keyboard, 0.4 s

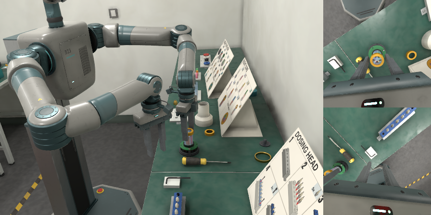R -71 613 909, 0 100 0, -82 0 -57, 44. L 60 690 1133, 0 100 0, 45 0 89, 61. Base. Camera 780, -4 44 90, 100 9 0

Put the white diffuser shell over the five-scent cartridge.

L> d2 r33 w6 q3 z17
